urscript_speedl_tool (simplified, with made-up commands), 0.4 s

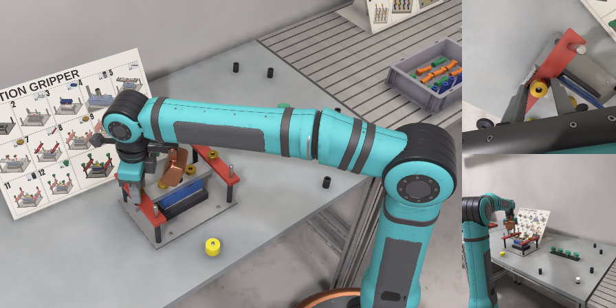R -171 914 768, 0 100 0, 8 0 100, 38. Base. Camera 1031, 3 72 70, 100 -4 0

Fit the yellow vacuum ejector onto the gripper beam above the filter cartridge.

speedl(in_tool([-0.009, -0.005, -0.059, 0.00, 0.00, 0.00]), a=5)
rq_move(168)
set_base([0.000, 0.000, 0.000])
